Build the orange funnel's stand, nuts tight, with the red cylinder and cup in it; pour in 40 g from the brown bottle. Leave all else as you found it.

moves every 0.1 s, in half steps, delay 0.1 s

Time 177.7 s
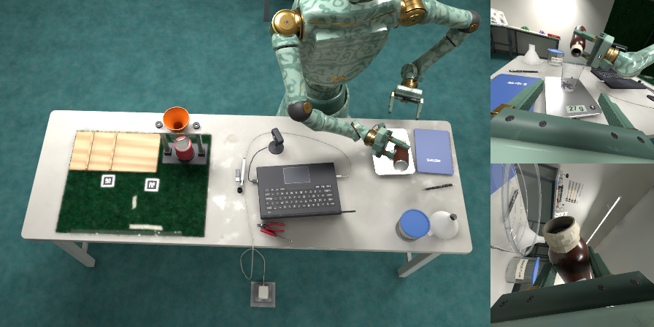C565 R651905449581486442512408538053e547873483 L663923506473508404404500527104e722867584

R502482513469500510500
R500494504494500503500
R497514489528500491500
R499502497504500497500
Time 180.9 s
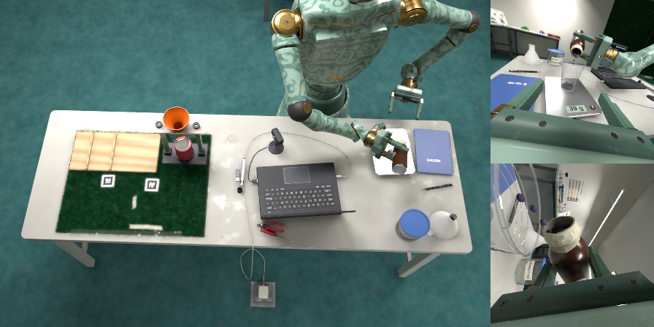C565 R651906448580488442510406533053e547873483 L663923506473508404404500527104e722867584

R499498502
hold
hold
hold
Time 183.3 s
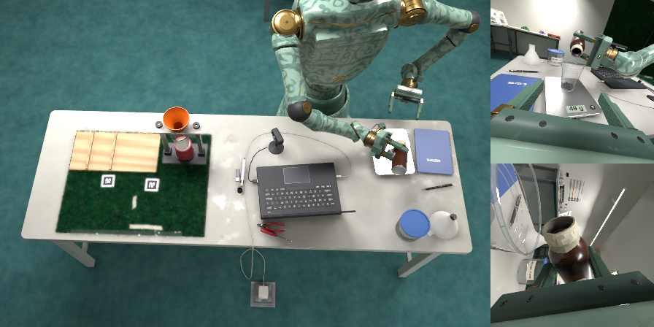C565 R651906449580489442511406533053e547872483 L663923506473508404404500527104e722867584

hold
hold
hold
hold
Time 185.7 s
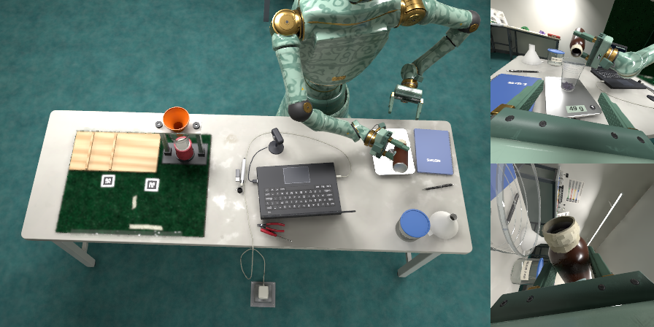C565 R651906448580488442510406533053e547873483 L663923506473508404404500527104e722867584

hold
hold
hold
hold
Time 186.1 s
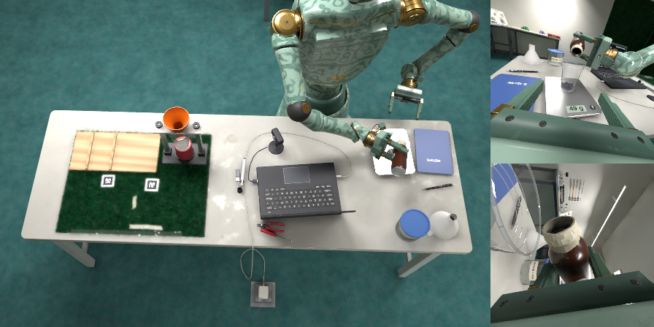C565 R651907448580489441510405530053e546873483 L663923506473508404404500527104e722867584

R504484514473500508500
R506474522455502514500
R502494505491502504500e505494498
R494516485531500490500
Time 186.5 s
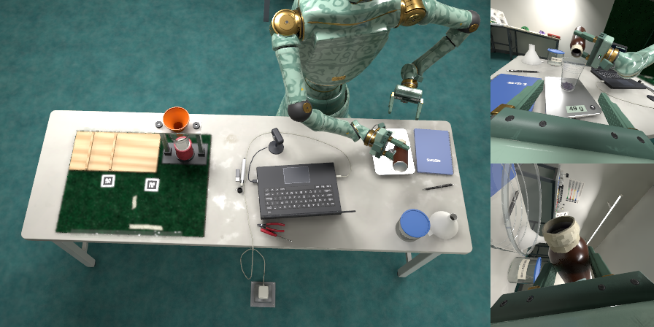C565 R652904451581484443515413546053e548872483 L663923506473508404404500527104e722867584

R494516485531500490500
hold
R500500500503500499500
hold
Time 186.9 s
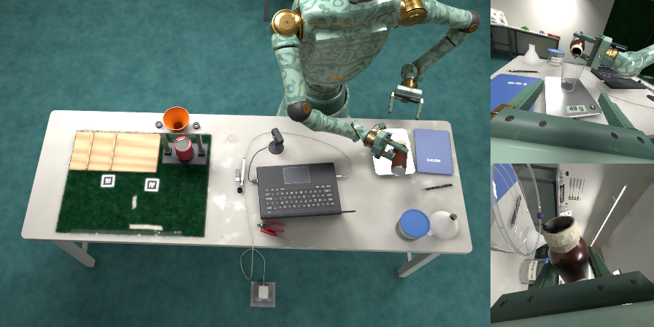C565 R651907448580489441510405531053e547873483 L663923506473508404404500527104e722867584

hold
hold
hold
hold
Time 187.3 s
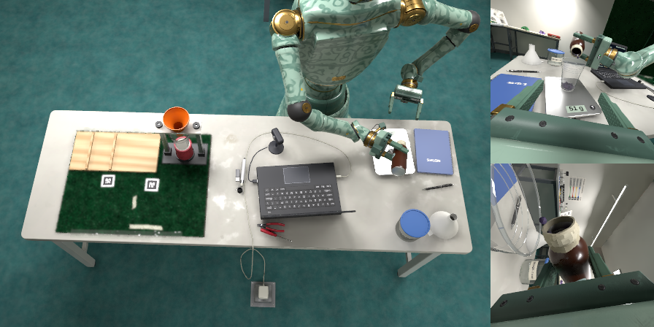C565 R651907448580489441510405531053e547873483 L663923506473508404404500527104e722867584

hold
hold
hold
hold
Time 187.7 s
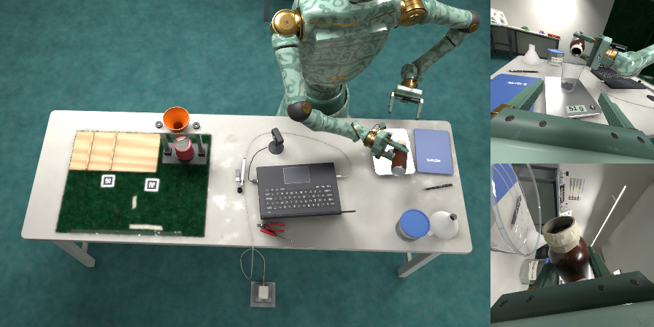C565 R651907448580489441510405531053e547873483 L663923506473508404404500527104e722867584

hold
R498506495516500495500
R495514488534500489500
R493512484541500489500
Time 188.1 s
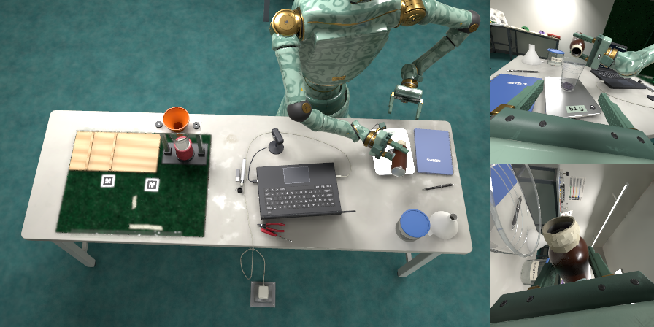C565 R651908447580492440507403522053e546873483 L663923506473508404404500527104e722867584

R495506484541498489500e489490491
R495504484541498489500e490486490
R494502485539500488500e488490493
R495502488539500488500e488492493
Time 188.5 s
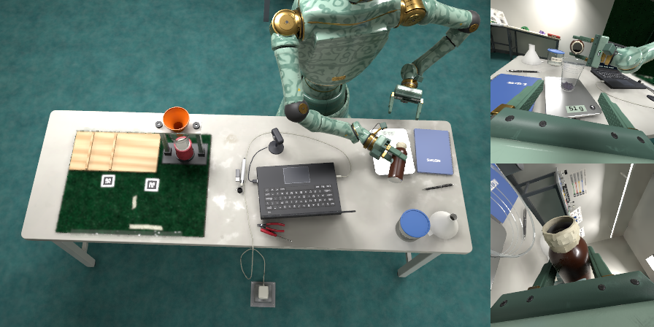C565 R649910443580504440498400491053e543871482 L663923506473508404404500527104e722867584

R496504491541500489500
R496504491541500489500
R493502492538500489500
R472490489526506490500
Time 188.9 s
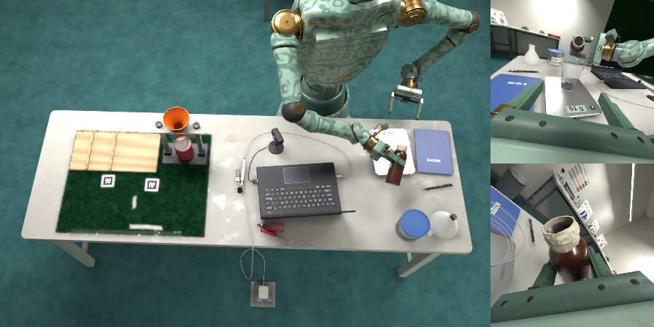C565 R649911441580514442488409461053e540870481 L663923506473508404404500527104e722867584

R443476487513514489500e448492494
R414462482511522488500e427492496
R394452477513528485500e410494500
R384448474514530483500e404494508
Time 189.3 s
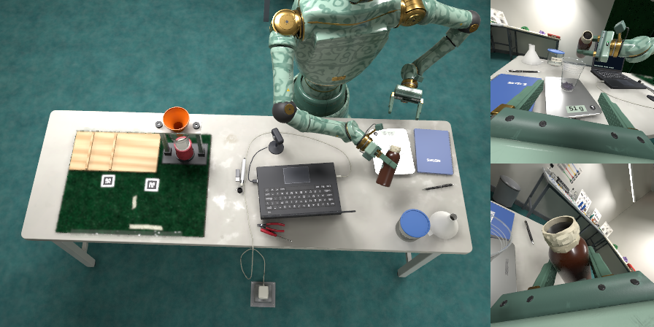C565 R637906438575516436477415452053e530869480 L663923506473508404404500527104e722867584

R382448473515532481500e407494514
R384448474515532481500e413492520
R383448476515532481500e416488524
R381448475513532480500e418484527
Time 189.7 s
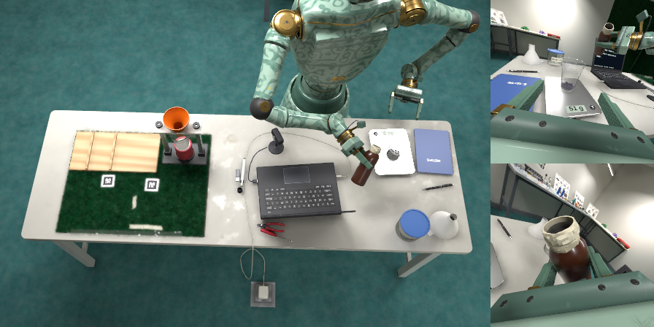C565 R608894433559516421452428450053e504866484 L663923506473508404404500527104e722867584

R381448475514532478500e423482530
R381450475514532478500e426478534
R383450476514532478500e429474536
R382450477514532478500e434470536
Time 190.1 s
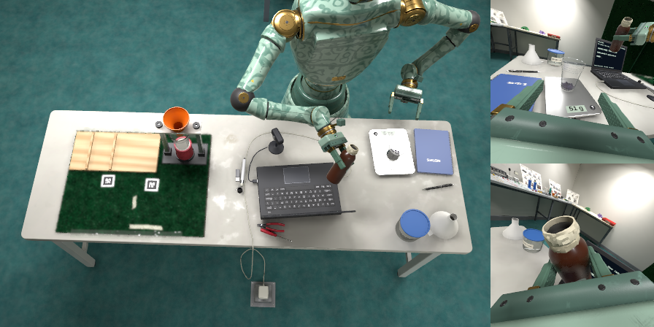C565 R585885428544517412433441455053e491862489 L663923506473508404404500527104e722867584

R381450479512532479500e436468540
R381450479512532479500e440464542
R381450479512532479500e443462544
R381450479510532478500e449462545
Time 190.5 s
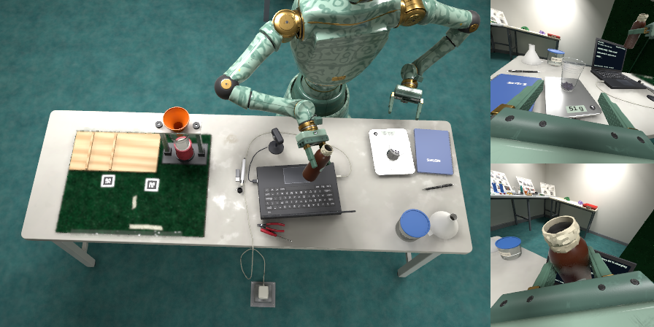C565 R556873424523522405413461470053e474853501 L663923506473508404404500527104e722867584

R380450481510532478500e456460546 L499498497
R379448483510534478500 L496502486503500499500
R381448484507534479500 L492506470505500498500
R383450485507534479500 L487508454508500498500
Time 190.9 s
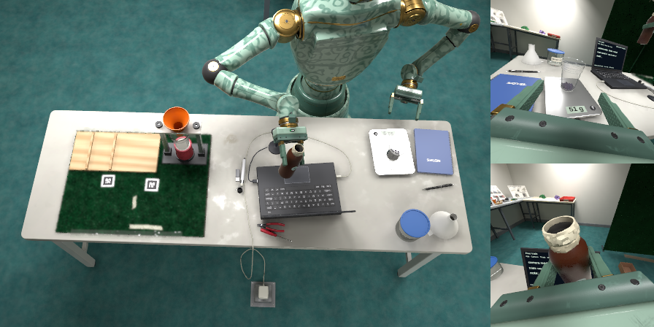C565 R533863420506526404404476488053e467846509 L663923504473509404404500527104e722867584

R383450485506534481500 L486508444508500498500
R382450486505536482500 L484510438509500496500
R385450488504536481500 L483510440511500497500e491524467
R404458492503530486500 L486508451510500499500
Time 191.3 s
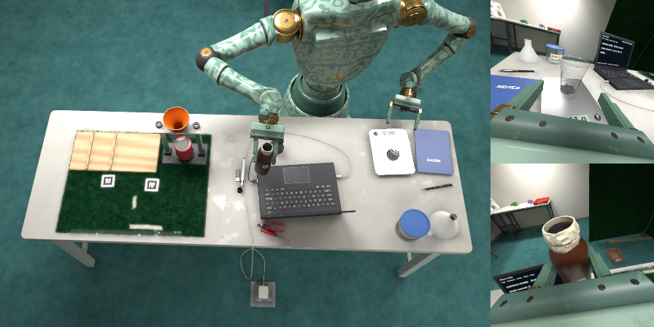C565 R504851417483531407402493516053e461839519 L659926491473516405404500527104e720874578

R430470495503522490500 L490504465505500498500
R463484500500512496500 L495502481503500499500
R488492500
L502498501
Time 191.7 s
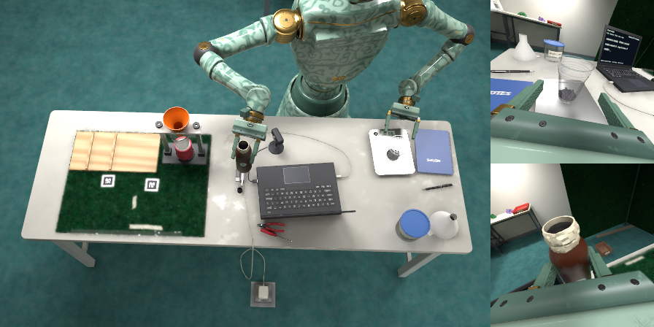C565 R491846416472534410404500529053e460838520 L657927484473519406404499527104e719876575

R502498501500500500500 L502498501
hold
hold
hold
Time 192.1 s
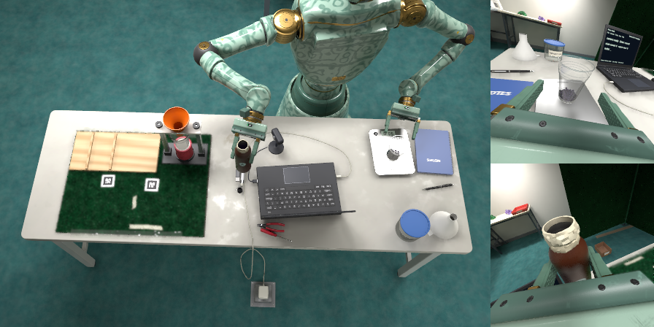C565 R491845416472534410404499530053e460838520 L657927484473520406404500527104e719876575

hold
hold
L496502486500500500495
L492506470501500498486
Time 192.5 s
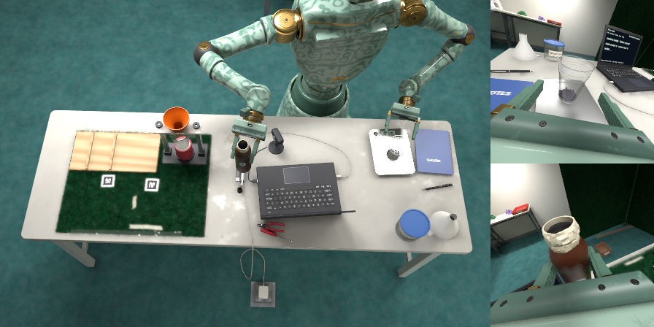C565 R491845416472534410404499530053e460838520 L657927484473520406404500527102e718877574

L488510456
L485510448500500500494
L484510447
L484508450
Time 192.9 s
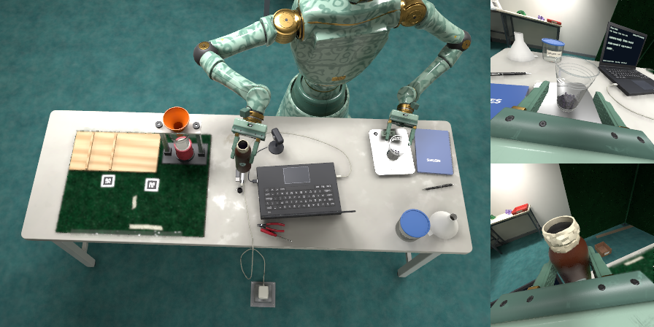C565 R491845416472534410404499530053e460838520 L654929473473520406404500527084e714883568

L489506462
L493504475
L497502489
L499500497
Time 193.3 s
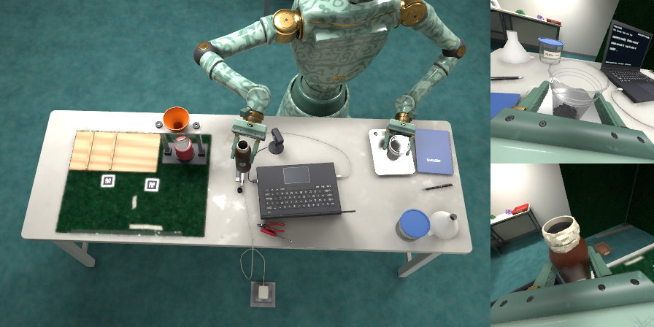C565 R491845416472534410404499530053e460838520 L652930466473520406404500527084e712886564

hold
L500500500500500500480
hold
hold
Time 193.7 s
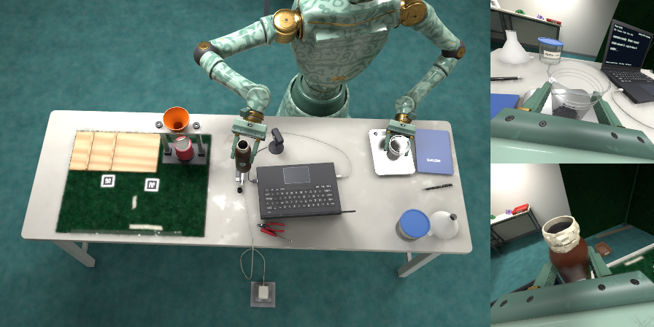C565 R491845416472534410404499530053e460838520 L652930465473520406404500527068e711886564

L501498503
hold
hold
hold
